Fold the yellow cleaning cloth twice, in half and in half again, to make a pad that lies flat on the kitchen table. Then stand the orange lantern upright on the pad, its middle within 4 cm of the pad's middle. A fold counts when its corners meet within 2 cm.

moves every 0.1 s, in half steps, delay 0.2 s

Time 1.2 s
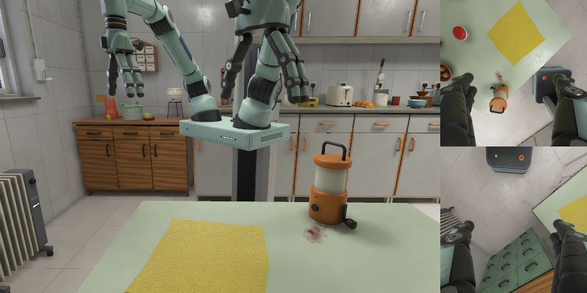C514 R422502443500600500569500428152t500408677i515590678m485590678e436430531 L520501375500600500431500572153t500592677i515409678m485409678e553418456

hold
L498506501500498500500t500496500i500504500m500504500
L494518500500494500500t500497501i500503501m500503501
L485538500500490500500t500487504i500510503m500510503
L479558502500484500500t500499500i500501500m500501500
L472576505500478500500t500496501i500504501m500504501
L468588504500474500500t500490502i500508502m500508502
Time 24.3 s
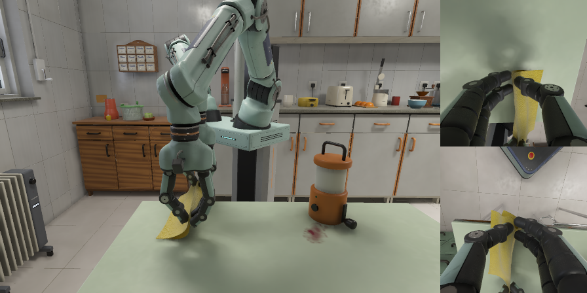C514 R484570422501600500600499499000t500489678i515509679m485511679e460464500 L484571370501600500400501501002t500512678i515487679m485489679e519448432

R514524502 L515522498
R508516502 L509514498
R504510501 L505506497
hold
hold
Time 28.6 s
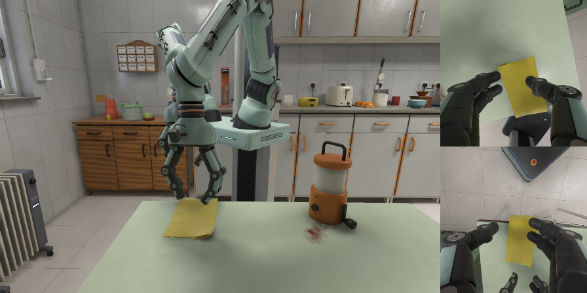C514 R471553427501600500600499499058t500459676i515539678m485540678e452452507 L485560379501599486406506533048t500535676i515465678m485465678e524434441

R451478520 L498502537486534492500
R451478520 L501502535486532492500
R451478520 L501502535486532490500
R453478520 L501500535486532490500
R451478520 L498502537486532490500e470482539
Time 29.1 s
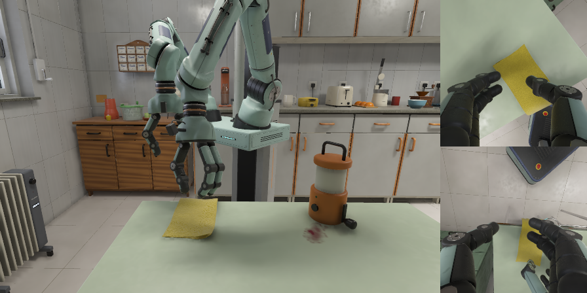C514 R458547432501600500600499499058t500459676i515539678m485540678e443446513 L485560388501596472421518559049t500536677i515465678m485465678e522426450

R451478518 L500502537487532488500e460484545
R451478518 L501502535485532487500e443488557
R455480519 L499502535485530487500e435492563
R464484517 L498502529489524489500e441498556
R474488511 L501500519492516492500
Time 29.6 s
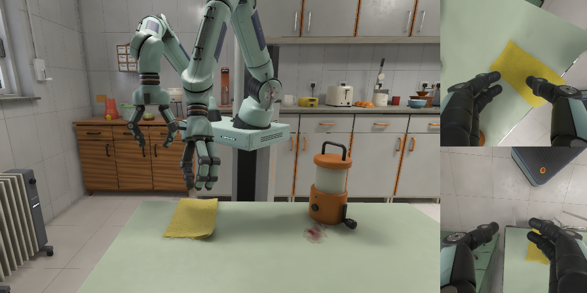C514 R446541437501600500600499499058t500459676i515539678m485540678e436441520 L484561398500591460445534576049t500536677i515465678m485465678e511421462

R479490507 L502502515494512492500e463502535
R479490509 L502502515494512492500e474502526
R475488510 L503502519492516492500e487498515
R468486512 L499502525491520489500e508494500
R463484515 L498502529489524487500e520494489
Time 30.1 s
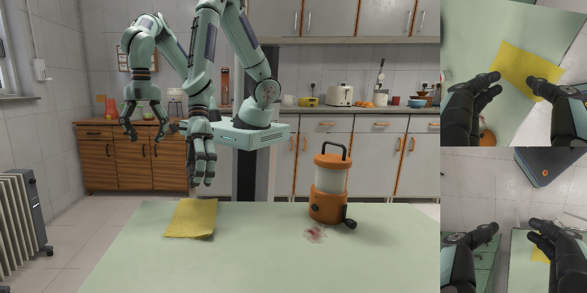C514 R439538440501600500600499499058t500459676i515539678m485540678e433439524 L485561403500588453460543581049t500536677i515465678m485465678e500421474

R458480517 L500502531488526484500e518496488
R453478520 L499502535486528484500e508500492
R453480520 L500506537484528483500e495506496
R451478518 L499510541481524484500e480514498
R451478518 L500516546477516487500e457526498
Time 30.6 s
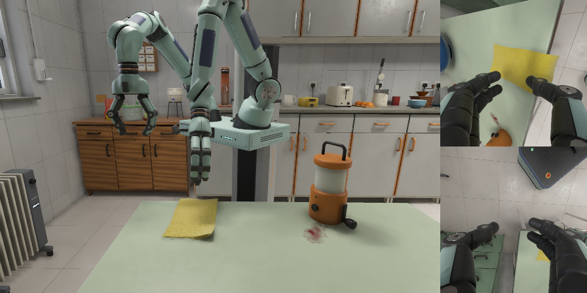C514 R427533445501600500600499499058t500459676i515539678m485540678e428436529 L484562411500582443486556582049t500536677i515465678m485465678e503420473

R453478520 L501522550474510491500e433542502
R453480518 L501528550472506496500e416560502
R458482517 L501532550471504500500e408578503
R456480517 L501538542473500499500e405590507
R456478517 L501546534477500500500e411598500
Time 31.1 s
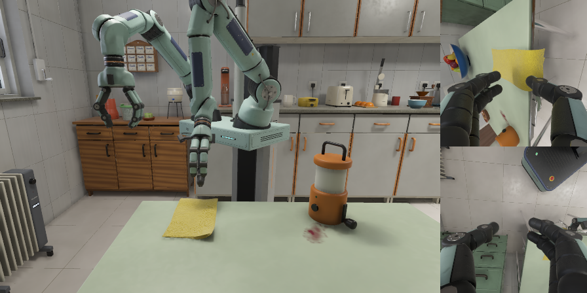C514 R415528450501600500600499499058t500459676i515539678m485540678e423434534 L484567423499567426501574567049t500536677i515465678m485465678e489429473

R458480517 L502548521485500500500e435590488
R463484515 L501546511494500500500e462572479
R472486511 L501536502e480550482
R479490509 L502526501e489532487
L500514500500500500500e496516491
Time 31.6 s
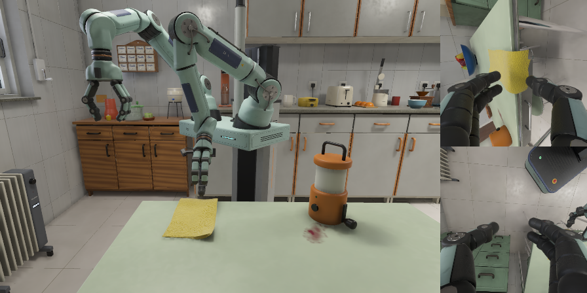C514 R404523454501600500600499499058t500459676i515539678m485540678e420433539 L485578429499556417501583556049t500536677i515465678m485465678e470452471

hold
R500500500
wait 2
L501500498t500504500i500496500m500496500
L501502496t500508500i500493500m500493500e507504483
L504508495t500511500i500489500m500490500e507512475
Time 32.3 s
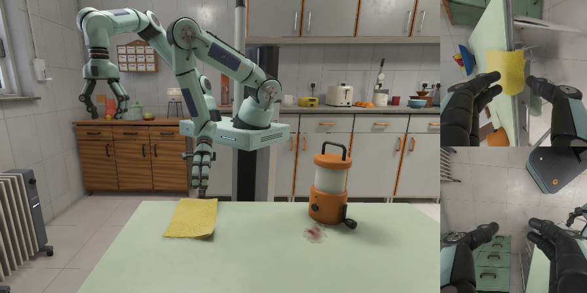C514 R402522455501600500600499499058t500459676i515539678m485540678e419433540 L485581429499556417501583556049t500536677i515465678m485465678e469456469

L507514491t500512500i500488500m500489500e505520474
L507518490m500491500e507526469
L508520486e514528456
L510518478e515522461
L508514473
